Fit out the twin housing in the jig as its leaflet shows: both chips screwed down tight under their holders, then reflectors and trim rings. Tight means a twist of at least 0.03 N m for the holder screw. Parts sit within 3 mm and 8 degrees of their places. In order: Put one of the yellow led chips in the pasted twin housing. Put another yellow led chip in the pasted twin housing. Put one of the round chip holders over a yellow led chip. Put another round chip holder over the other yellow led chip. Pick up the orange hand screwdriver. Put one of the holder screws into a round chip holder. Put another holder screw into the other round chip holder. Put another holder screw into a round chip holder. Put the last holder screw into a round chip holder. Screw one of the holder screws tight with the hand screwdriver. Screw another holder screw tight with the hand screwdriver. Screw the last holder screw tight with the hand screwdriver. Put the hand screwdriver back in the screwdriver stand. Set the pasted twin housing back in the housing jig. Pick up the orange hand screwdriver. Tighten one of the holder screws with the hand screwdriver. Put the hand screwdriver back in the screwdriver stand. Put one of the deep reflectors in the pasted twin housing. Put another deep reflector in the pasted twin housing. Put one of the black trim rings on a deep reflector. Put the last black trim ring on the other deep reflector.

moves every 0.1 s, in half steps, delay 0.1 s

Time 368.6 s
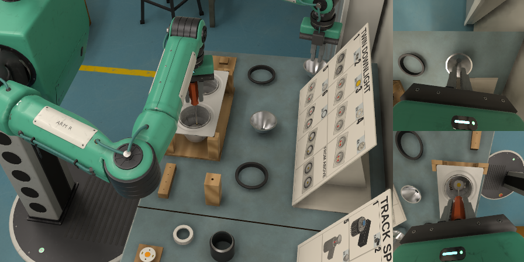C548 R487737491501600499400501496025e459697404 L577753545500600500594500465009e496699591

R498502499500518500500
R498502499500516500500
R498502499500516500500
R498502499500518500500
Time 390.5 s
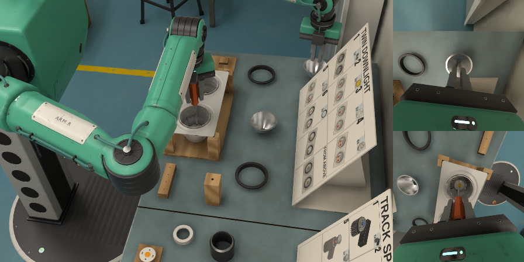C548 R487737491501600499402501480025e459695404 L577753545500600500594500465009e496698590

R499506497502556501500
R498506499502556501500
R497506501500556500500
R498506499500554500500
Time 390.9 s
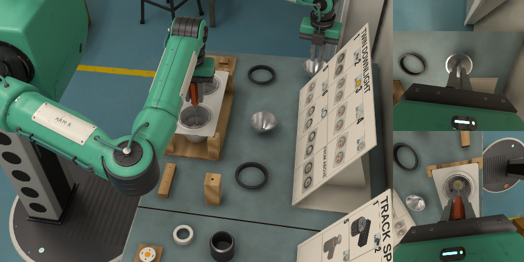C548 R487737491500600499402500521025e459695404 L577753545500600500594500465009e496698590

R497506501500554500500
R496506500501556498500
R496506500501554498500
R498506499502556501500
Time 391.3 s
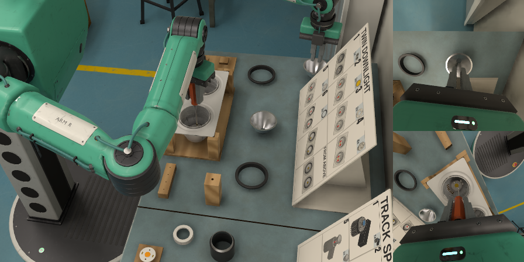C548 R487737491500600499418501557025e459696404 L577753545500600500594500465009e496698590

R498506499502556501500
R497508501500554500500
R497506501500554500500
R497506501500556500500
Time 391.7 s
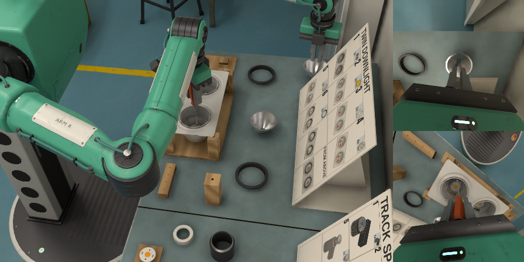C548 R487737491500600499446500584025e458696404 L577753545500600500594500465009e496698590

R497508501500556500500
R497506501500554500500
R498506499502556501500
R498506499502556501500
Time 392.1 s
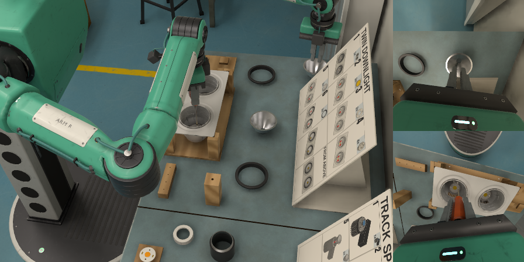C548 R487737491499600500484500599025e459697404 L577753545500600500594500465009e496698590

R496506499502556501500
R497506501500556500500
R496506500500556500500
R497506501500554500500
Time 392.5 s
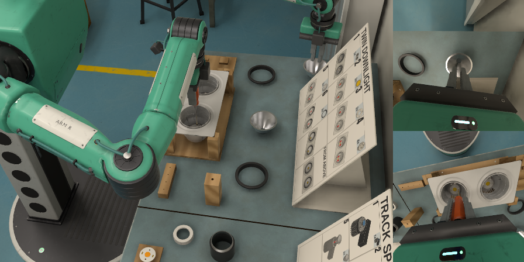C548 R487737491500600501524500597025e458698404 L577753545500600500594500465009e496698590

R496506499502554501500
R500506500501556503500
R499506497501556503500
R496508500500554500500
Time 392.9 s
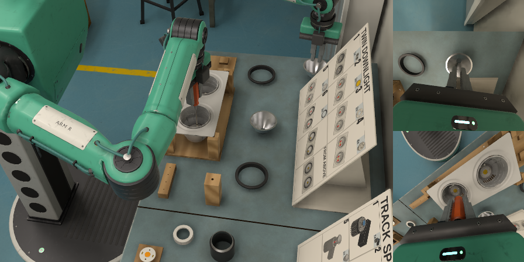C548 R487737491499600501560499580025e458699403 L577753545500600500594500465009e496698590

R498508499500556500500
R500504500499548502500
R500498500
R498496499500502500500
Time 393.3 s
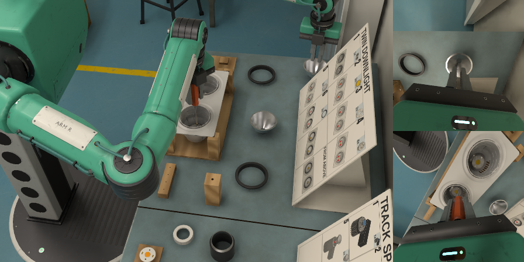C548 R487737491499600502584500554025e458699404 L577753545500600500594500465009e496698590

R498496499500492500500
R494496498501492498500
R496496499
R498494499500498500500
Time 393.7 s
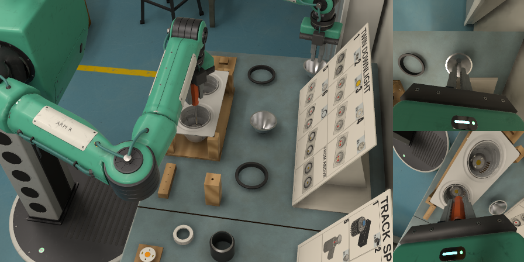C548 R486737491500600502582499558025e458699403 L577753545500600500594500465009e496698590

R500492500
hold
R497496501
hold
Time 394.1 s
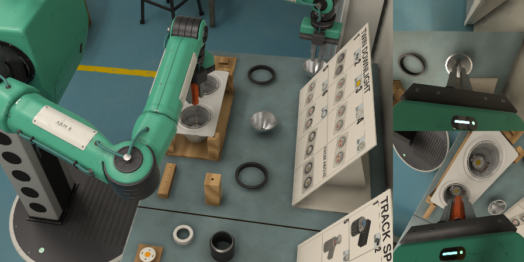C548 R487736491499600502581500558025e458698403 L577753545500600500594500465009e496698590

hold
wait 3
Re501490498
hold
R498498499500474500500e501474498
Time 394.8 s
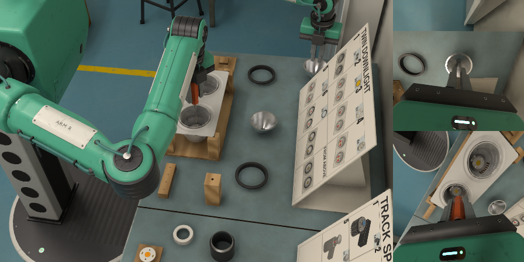C548 R487736491499600502581500558025e458698403 L577753545500600500594500465009e496698590

R500496500500440500500
R496496500499420497500
R496498499501414498500
R498498499500412500500
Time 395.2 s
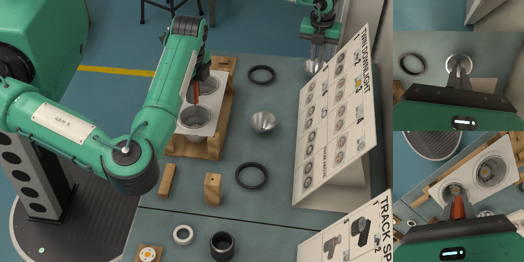C548 R486735491500600501548499587025e458694403 L577753545500600500594500465009e496698590

R499500497500412500500
R497500501498412499500
R497498501498414499500
R500496500500412500500
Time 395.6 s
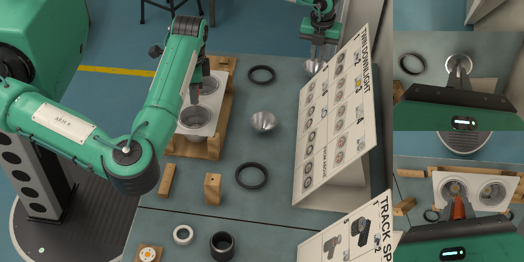C548 R487736491499600500487500599025e458694403 L577753545500600500594500465009e496698590

R498498499500412500500
R496498499501414498500
R496498499501412498500
R498498499500412500500e500494500
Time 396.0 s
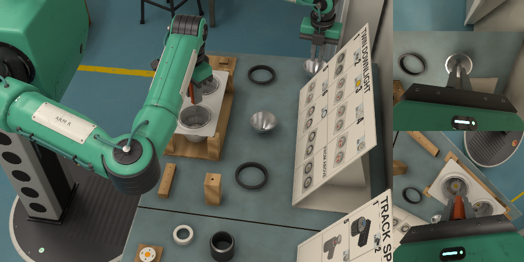C548 R487735491500600499430500571025e459694404 L578753545500600500594500465009e496698590

R498498499500412500500
R500498500500412500500
R497500501498412499500
R497500501498414499500
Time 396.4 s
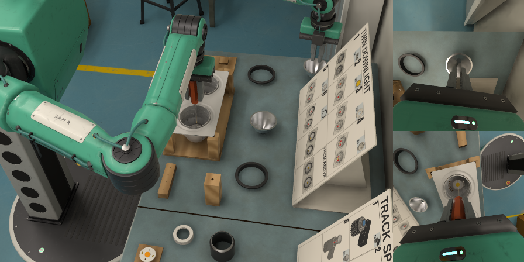C548 R487736491500600499401500515025e459693404 L577753545500600500594500465009e496698590

R498498499500414500500
R498498499500412500500
R498498499500414500500
R498498499500438500500
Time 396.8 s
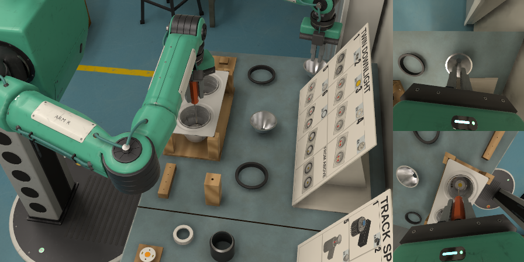C548 R487736491501600499412501453025e459693404 L577753545500600500594500465009e496698590

R498498499500472500500
hold
hold
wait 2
R498500499
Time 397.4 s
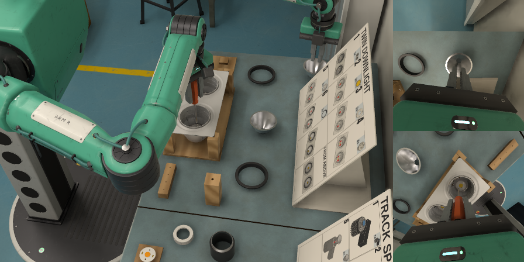C548 R487736491501600499423500437025e458693403 L577753545500600500594500465009e496698590

R497502501
R497504501
R499504502
R498504499
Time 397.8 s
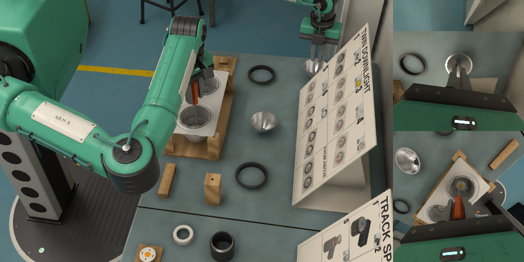C548 R487737491501600499423500437025e459693404 L577753545500600500594500465009e496698590

R498502499
R498504499
hold
hold
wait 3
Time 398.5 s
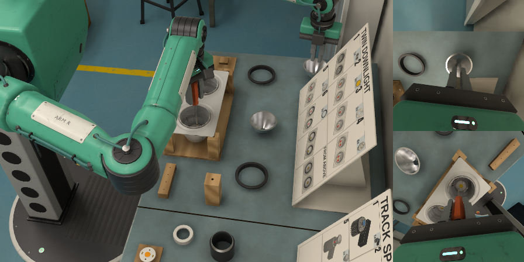C548 R487737491501600499423500437025e459694404 L577753545500600500594500465009e496698590

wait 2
R498506499
R496506499501506498500
R496506499501526498500
R498506499500544500500
R499506502499554502500
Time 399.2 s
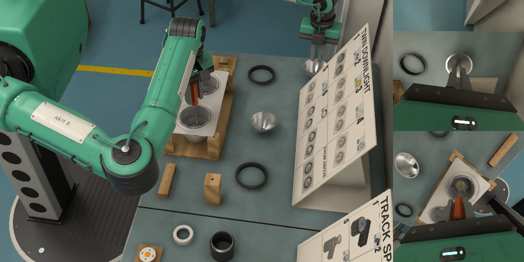C548 R487737491502600499415501447025e458694403 L577753545500600500594500465009e496698590

R497506501500556500500
R498506499500556500500
R499506497502554501500
R499506497502554501500
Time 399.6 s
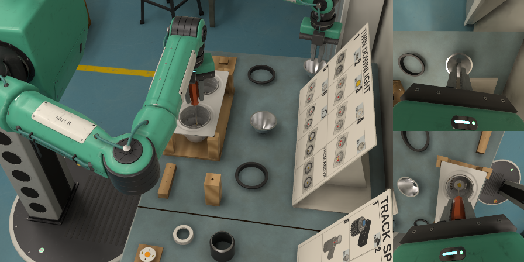C548 R487737491501600499401500484025e459694404 L577753545500600500594500465009e496698590

R496506500501556498500
R498506499500556500500
R498506499500556500500
R497506501500556500500
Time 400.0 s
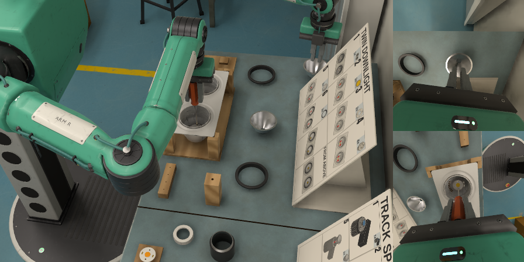C548 R487737491500600499403500524025e459695404 L577753545500600500594500465009e496698590

R498506499500554500500
R498506499500554500500
R498506499500556500500
R498506499500556500500
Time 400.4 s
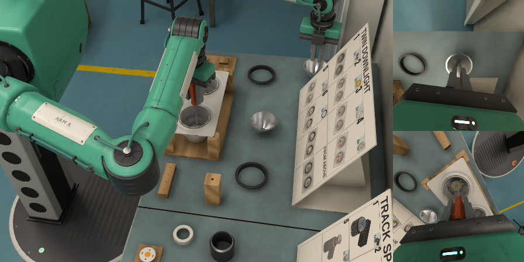C548 R487737491499600499419500559025e459695404 L577753545500600500594500465009e496698590

R498506499500556500500
R496506499501554498500
R496506499501554498500
R498506499500556500500
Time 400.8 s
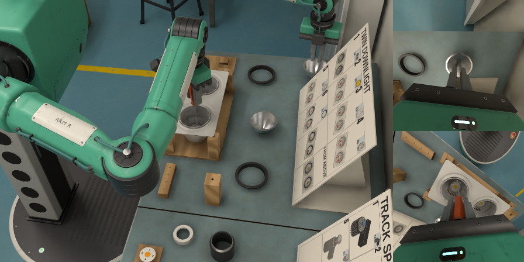C548 R487737491500600500449500586025e458696404 L577753545500600500594500465009e496698590

R500506500499556502500
R497506501500556500500
R498506499500554500500
R498506499500554500500
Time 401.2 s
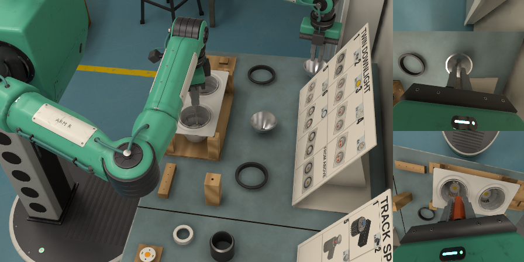C548 R487737491499600500487500599025e458697404 L577753545500600500594500465009e496698590

R498506499500556500500
R498506499500556500500
R498506499500556500500
R498506499500556500500
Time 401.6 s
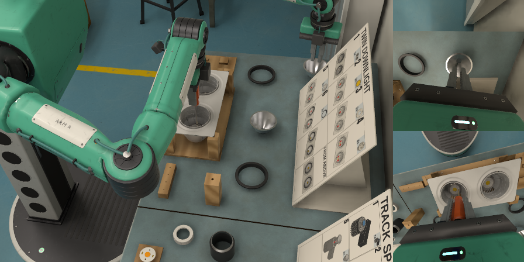C548 R487737491499600501527499596025e458697403 L577753545500600500594500465009e496698590

R498506499500556500500
R498506499500556500500
R498506499500554500500
R498506499500554500500
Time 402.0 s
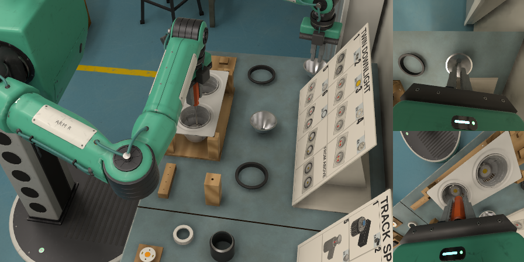C548 R487737491499600502563499578025e458698403 L577753545500600500594500465009e496698590

R496502499500548500500
R496496499
R496496499500502500500
R496496500498492499500
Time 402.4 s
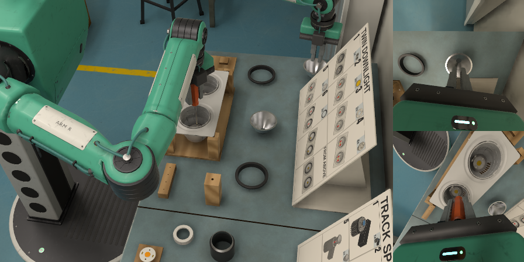C548 R487737491500600502580499560025e458698403 L578753545500600500594500465009e496698590

R497496503498492499500
R499494502
R498494499
R498494499
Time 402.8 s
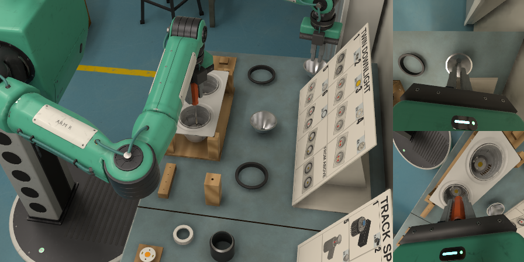C548 R486736491500600501577500563025e458698404 L577753545500600500594500465009e496698590

R498494499
hold
hold
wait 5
R498498499500474500500
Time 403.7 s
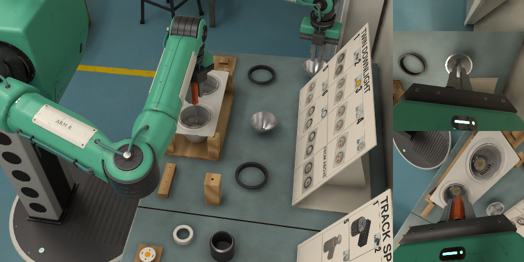C548 R486736491500600501577500563025e458697404 L577753545500600500594500465009e496698590

R498498499500440500500
R498498499500420500500
R498498499500414500500
R498498499500412500500
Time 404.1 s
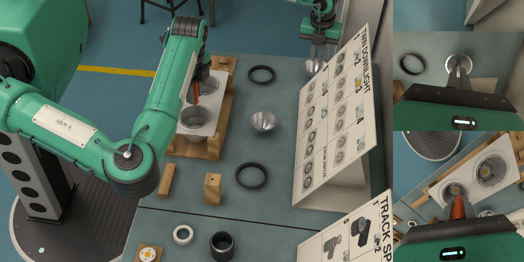C548 R487736491499600501550500586025e458697404 L577753545500600500594500465009e496698590

R496498499501412498500
R496498499501414498500
R500498500500412500500
R499498502498412499500
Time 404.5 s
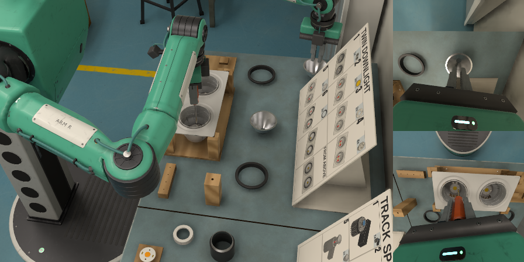C548 R486736491499600500488500599025e458697404 L577753545500600500594500465009e496698590

R497498501498412499500
R498498499500414500500
R498498499500414500500
R498498499500414500500
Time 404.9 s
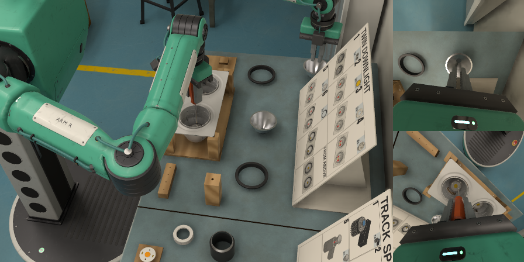C548 R487736491499600499431500572025e459696404 L577753545500600500594500465009e496698590

R498498499500412500500
R498498499500414500500
R496500499501412498500
R496498499501414498500
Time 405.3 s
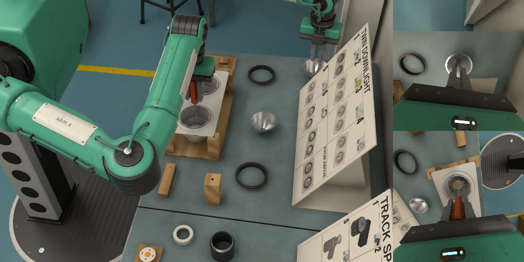C548 R487736491500600499401500516025e459695404 L577753545500600500594500465009e496698590

R498498499500414500500
R497498501498412499500
R497498501498414499500
R498498499500438500500
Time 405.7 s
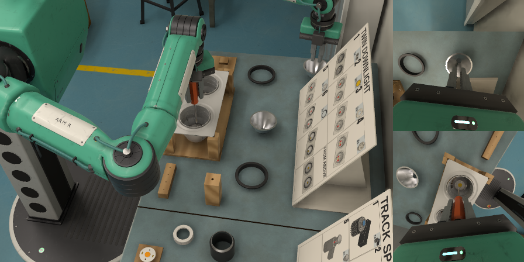C548 R487736491501600499411501454025e458695404 L577753545500600500594500465009e496698590

R498498499500472500500
hold
R497498501500500500500
hold
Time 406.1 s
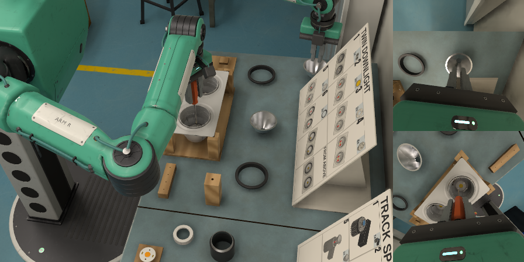C548 R487736491502600499427501431025e458695404 L577753545500600500594500465009e496698590

R498498499
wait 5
R499498502
hold
hold
hold
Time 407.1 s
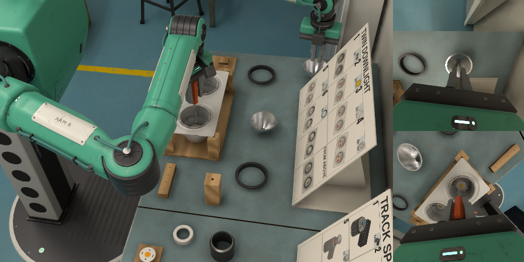C548 R487736491502600499427501432025e459695404 L577753545500600500594500465009e496698590

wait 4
R498500499
R498502499
R498504499
R498504499
R496504499
